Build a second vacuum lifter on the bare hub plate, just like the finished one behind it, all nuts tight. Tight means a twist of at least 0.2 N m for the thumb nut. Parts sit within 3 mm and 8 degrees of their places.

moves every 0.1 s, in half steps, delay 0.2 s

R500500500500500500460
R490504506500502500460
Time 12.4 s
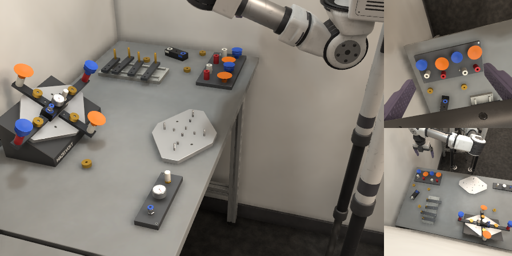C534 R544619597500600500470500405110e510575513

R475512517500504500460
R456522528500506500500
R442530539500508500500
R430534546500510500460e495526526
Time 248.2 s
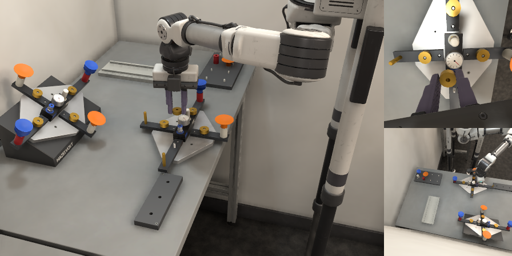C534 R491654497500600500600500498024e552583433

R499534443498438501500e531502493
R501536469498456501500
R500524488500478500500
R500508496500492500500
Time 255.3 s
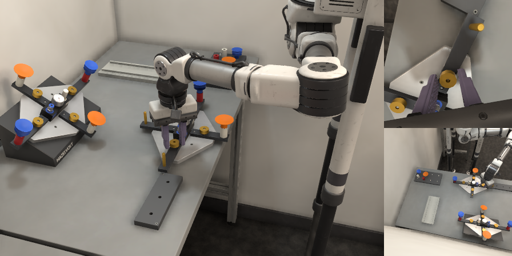C534 R489669483500600500415500448031e561597428

R500500500500390500500
R500500500500390500500e499488503
R500500500500390500500
R500500500500390500500e499486503
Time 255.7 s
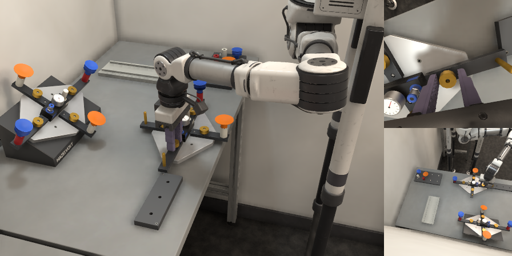C534 R489669483500600500470500405031e561595428

R500498500500390500500
R500500500500390500500
R500500500500390500500e498488504
R500500500500390500500
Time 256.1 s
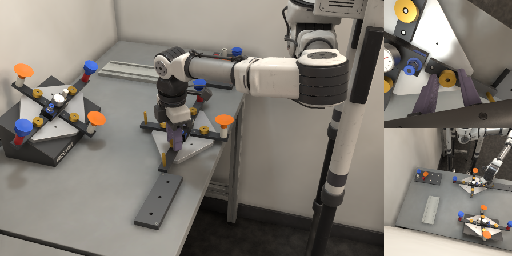C534 R489669483500600500558500419031e561593429

R500500500500390500500e498484504
R500500500502390499500
R500500500502390499500e498486504
R500500500500390500500
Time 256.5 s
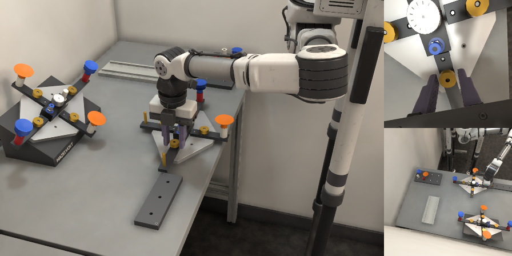C534 R489669483500600500599500487031e560589429

R500500500500398500500e499482505
R500500500500436500500
R500500500500476500500
hold
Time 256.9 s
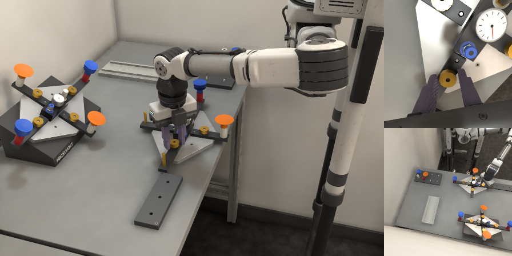C534 R489669483500600500586500550031e560587430

R500500500500500500468
hold
hold
hold
hold
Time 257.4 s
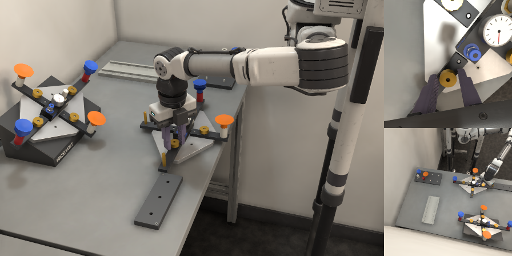C534 R489669483500600500584500554031e560586430

hold
hold
hold
R500500500500546500500
R500500500500592500500e501512497
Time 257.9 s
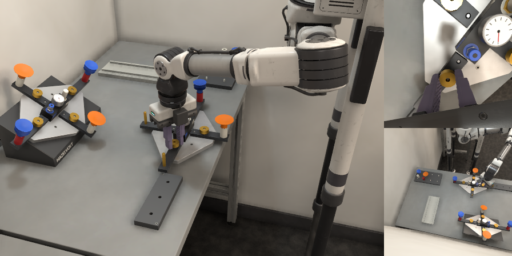C534 R489669483500600500584500554023e560586430

R500500500500610500500
R500500500500610500500
R500500500500610500500e502512496
R500500500500610500500
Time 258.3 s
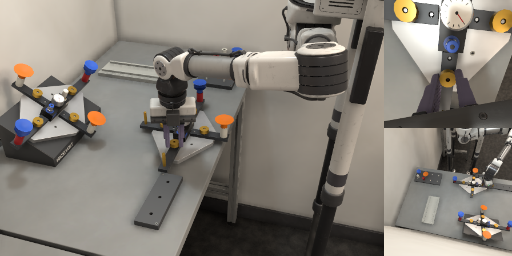C534 R489669483500600500599500483023e560590429

R500500500500610500500e502510496
R500500500500610500500
R500500500500610500500e502512496
R502500499500610500500
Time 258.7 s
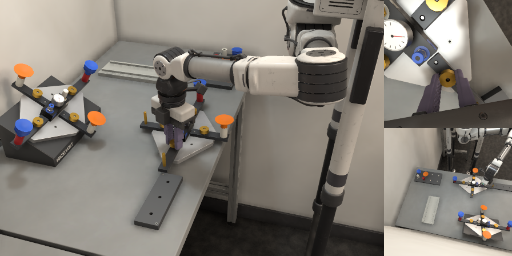C534 R489669483500600500555500416023e560592429

R502500499500610500500e503508498
R502500499502610499500
R502500499502610499500e503506498
R502500499500610500500
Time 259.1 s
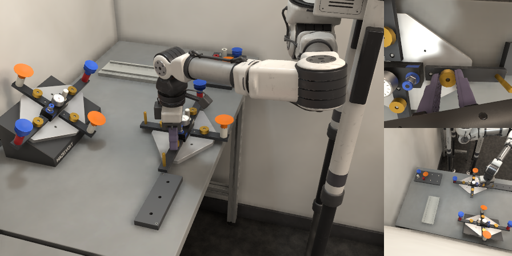C534 R489669483500600500486499401023e561594428

R502500499500610500500e502512496
R502500499500610500500e503506498
R501500497500610500500
R501500497500610500500e503510498
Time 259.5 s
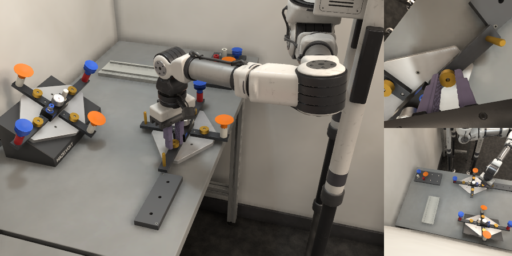C534 R489669483500600500412500452023e561596428

R501500497500610500500
R501500497500610500500e502506499
R501500497500610500500
R501500497500610500500e502506499
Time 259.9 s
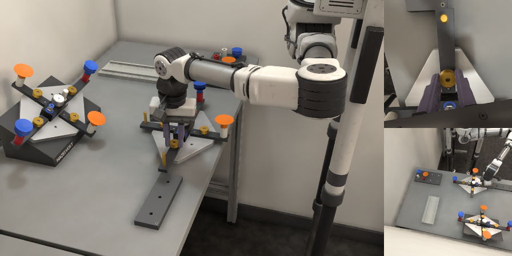C534 R489669483500600500402500521023e561598428

R499500498500610500500
R499500498500610500500e500502500
R499500498500610500500
R499500498500610500500e502504499
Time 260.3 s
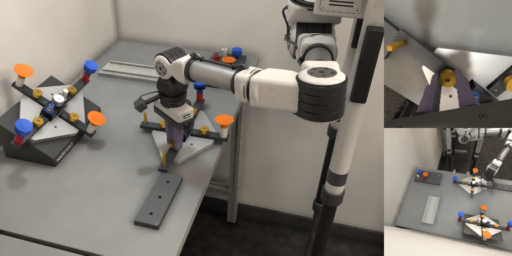C534 R489669483500600500458500591023e561600427

R499500498500610500500
R499500498500602500510e500502500
R499500498502564499509
R499500498500524500500
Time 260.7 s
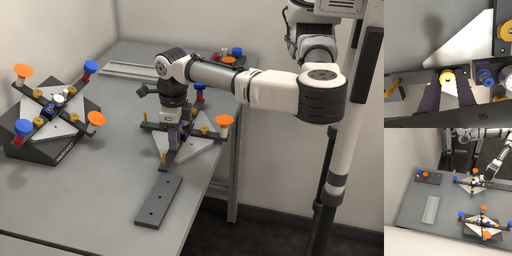C534 R489669483500600500536500593023e561601427

hold
hold
hold
hold
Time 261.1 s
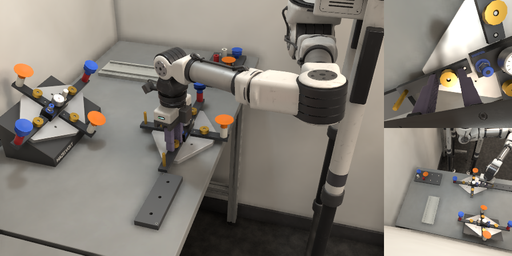C534 R489669483500600500546500589032e561601427

hold
R501500502500454500500
R501500502500408500500e498496501
R498500501500390500500
R500500500500390500500e498494501
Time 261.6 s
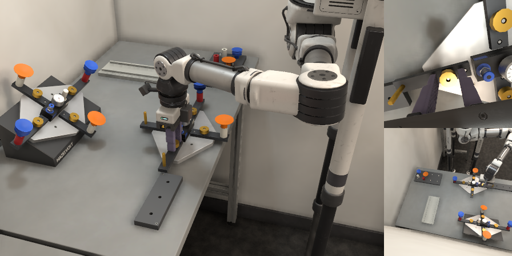C534 R489669483500600500524500597032e561601427

R500500500500390500500
R500500500500390500500e501488502
R500500500500390500500
R500500500500390500500
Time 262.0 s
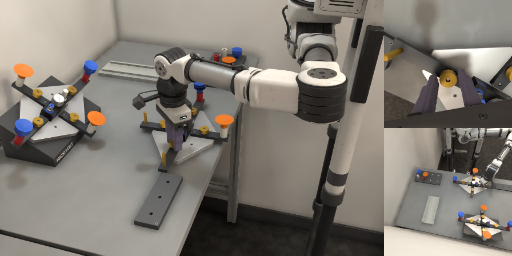C534 R489669483500600500446500584032e561600427

R500500500500390500500e500492500
R500500500500390500500
R500500500500390500500e498492501
R500500500500390500500
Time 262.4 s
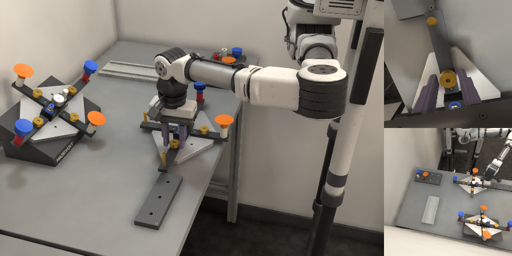C534 R489669483500600500400500507032e561598428

R500500500500390500500e499486503
R500500500500390500500
R500500500500390500500
R500500500502390499500e498492501
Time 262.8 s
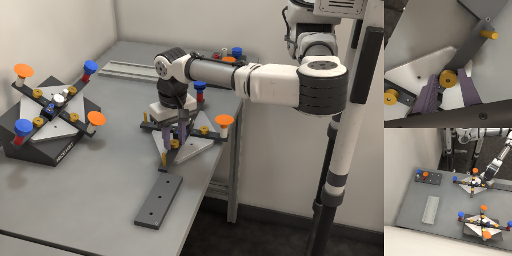C534 R489669483499600500420499440032e561597428

R500500500502390499500
R500500500499390498500e497486502
R500500500499390498500
R500500500500390500500e499488503
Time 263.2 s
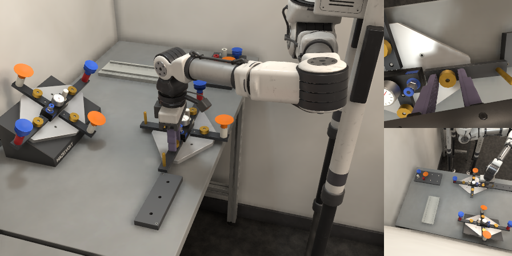C534 R489669483500600500500500400032e561594428

R500500500500390500500
R500500500500390500500e499488503
R500500500500390500500
R500500500500390500500e499486503
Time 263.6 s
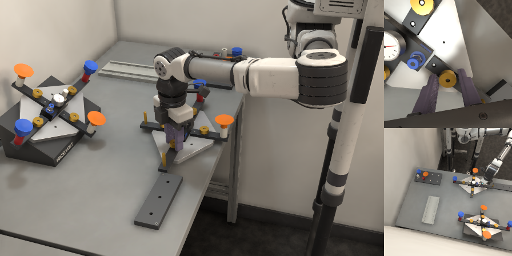C534 R489669483500600500566500425032e560593429

R500500500500390500500
R500500500500390500500e498486504
R500500500500390500500
R500500500500398500500e499482505
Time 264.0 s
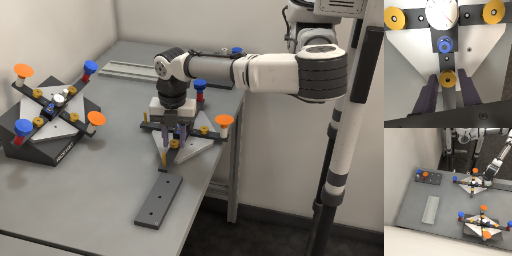C534 R489669483500600500600500508032e560589429

R500500500500436500500
R500500500500476500500
hold
R500500500500500500468
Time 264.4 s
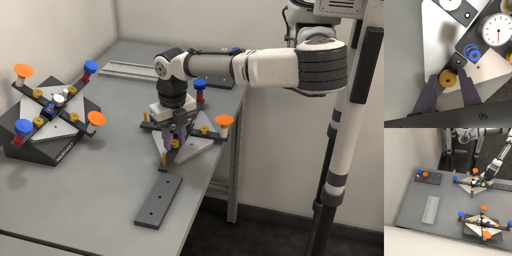C534 R489669483500600500584500554032e560587430

R500500500500502500500
hold
hold
hold
hold
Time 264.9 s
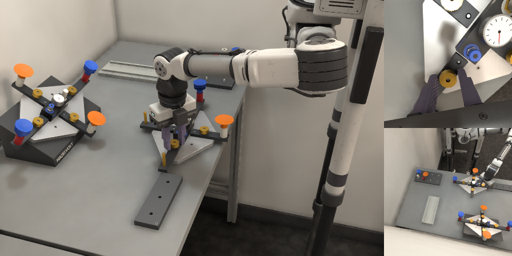C534 R489669483500600500584500554032e560587430

hold
hold
R500500500500546500500
R500500500500590500500e502512496
R500500500500608500500
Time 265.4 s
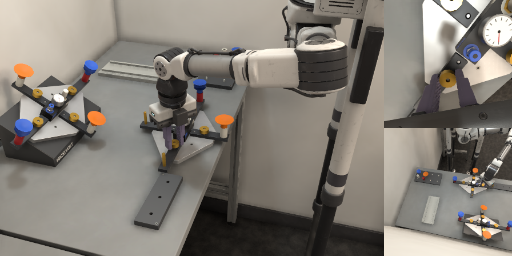C534 R489669483500600500590500543024e560588430

R500500500500610500500e501516495
R500500500500610500500
R500500500500610500500e502512496
R500500500501610502500e503510498
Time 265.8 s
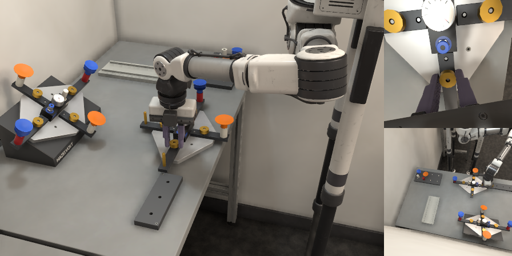C534 R489669483500600500593500464024e560591429

R500500500500610500500
R500500500500610500500e501512497
R500500500500610500500
R500500500500610500500e503508498
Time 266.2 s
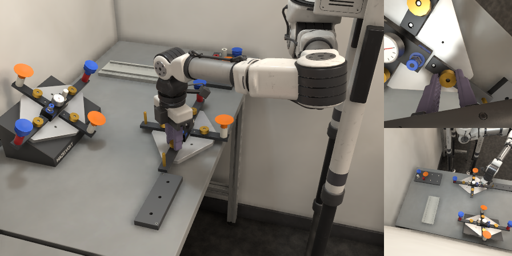C534 R489669483500600500537500407024e560594428

R500500500500610500500
R502500499500610500500e502506499
R502500499500610500500
R502500499500610500500e502508499
